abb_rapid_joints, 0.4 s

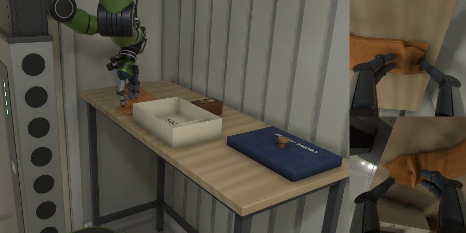R joints -55 0 81 12 -113 21, 255 57 48, 9 7 -99, 80 58 11, 55, tips 0 -36 146, 12 35 146, -12 36 146. L joints 7 -9 85 -40 -75 -85, 383 325 24, 1 -2 -100, -2 100 -2, 55, tips 0 36 146, 12 -36 147, -12 -35 146. Torso joints 842. Base. Camera -376 -1239 497, 51 79 -34, 85 -53 3
T_ROB_R: MoveAbsJ [-55.2,0.0,80.9,11.5,-112.6,20.6], vmax, fine, tool0;
T_ROB_R: g_MoveTo 54.6;
T_ROB_R: Set_thumb [0.0,-36.3,145.7];
T_ROB_R: Set_index [11.5,35.2,146.4];
T_ROB_R: Set_middle [-11.5,35.5,146.4];
T_ROB_L: MoveAbsJ [6.8,-8.7,84.9,-40.3,-75.4,-85.3], vmax, fine, tool0;
T_ROB_L: g_MoveTo 54.9;
T_ROB_L: Set_thumb [0.0,36.5,145.6];
T_ROB_L: Set_index [11.5,-35.5,146.5];
T_ROB_L: Set_middle [-11.5,-35.5,146.4];
Set_torso [842.4];
Set_base [0.0,0.0,0.0];

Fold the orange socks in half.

T_ROB_R: MoveAbsJ [-54.0,-10.0,98.7,7.5,-110.2,18.7], vmax, fine, tool0;
T_ROB_R: Set_thumb [0.0,-36.4,145.6];
T_ROB_R: Set_index [11.5,35.6,146.2];
T_ROB_R: Set_middle [-11.5,35.6,146.3];
T_ROB_L: MoveAbsJ [7.0,-8.3,84.2,-39.4,-75.2,-85.7], vmax, fine, tool0;
T_ROB_L: Set_thumb [0.0,36.5,145.5];
T_ROB_L: Set_index [11.5,-35.9,146.4];
T_ROB_L: Set_middle [-11.5,-35.6,146.3];
Set_base [0.0,0.1,0.0];
